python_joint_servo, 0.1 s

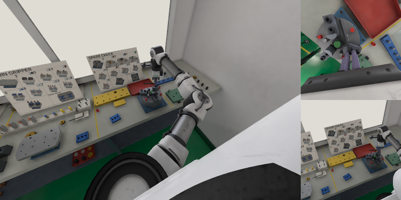R joints 70 86 -76 78 83 -103 -55, 748 -322 1003, 0 0 -100, 88 -47 0, 7. Torso joints 689. Base. Head -26 49. Camera 240 -34 1478, 60 -29 -75, -44 -90 0
arm.servo_j([1.221, 1.496, -1.325, 1.355, 1.440, -1.797, -0.966])
arm.gripper.move(0.007)
torso.move(0.689)
base.move(0.000, 0.000, 0.000)
head.move(-0.450, 0.849)

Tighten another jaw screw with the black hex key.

arm.servo_j([1.218, 1.500, -1.320, 1.355, 1.445, -1.804, -0.966])
arm.gripper.move(0.000)
